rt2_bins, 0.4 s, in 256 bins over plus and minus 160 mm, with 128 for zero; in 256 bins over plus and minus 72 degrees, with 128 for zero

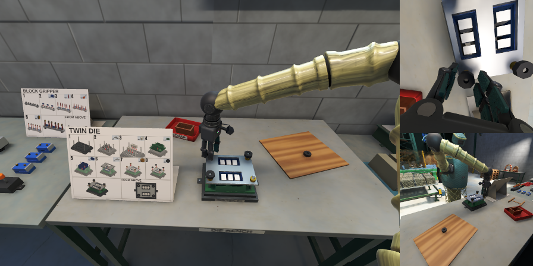R 675 -54 137, 0 0 -100, -86 50 0, 45. Base. Camera 137 -2 659, 79 -1 -62, -1 -100 0

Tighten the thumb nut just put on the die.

0 128 128 128 128 128 208 153 128 128 128
